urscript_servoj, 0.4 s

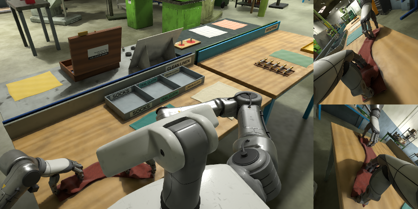R joints 63 59 -65 129 -117 55 -152, 433 -56 18, 2 3 -100, 52 86 4, 85, tips 10 0 134, 25 102 135, 6 101 135, -11 102 131. L joints 24 58 -21 134 80 -74 -10, 494 216 18, 1 -3 -100, -34 94 -3, 77, tips 11 -5 134, 25 -97 135, 7 -97 136, -11 -99 131. Torso joints 655. Base. Camera -125 123 755, 74 -34 -58, -43 -90 -1
servoj([1.0954, 1.0230, -1.1260, 2.2554, -2.0405, 0.9590, -2.6474]) # right
rq_move(46) # right
set_thumb([0.010, 0.000, 0.134]) # right
set_index([0.025, 0.102, 0.135]) # right
set_middle([0.006, 0.101, 0.135]) # right
set_ring([-0.011, 0.102, 0.131]) # right
servoj([0.4212, 1.0206, -0.3605, 2.3341, 1.3911, -1.2941, -0.1828]) # left
rq_move(67) # left
set_thumb([0.011, -0.005, 0.134]) # left
set_index([0.025, -0.097, 0.135]) # left
set_middle([0.007, -0.097, 0.136]) # left
set_ring([-0.011, -0.099, 0.131]) # left
set_torso([0.655])
set_base([0.000, 0.000, 0.0000])

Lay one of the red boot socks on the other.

servoj([1.1324, 1.0347, -1.1051, 2.2652, -1.9897, 0.9802, -2.6436]) # right
rq_move(48) # right
set_index([0.025, 0.101, 0.135]) # right
set_middle([0.006, 0.100, 0.135]) # right
servoj([0.4543, 1.0395, -0.3404, 2.3472, 1.4322, -1.3136, -0.1540]) # left
set_thumb([0.011, -0.004, 0.134]) # left
set_index([0.025, -0.098, 0.135]) # left
set_middle([0.006, -0.096, 0.135]) # left
set_base([0.000, 0.000, -0.0001])
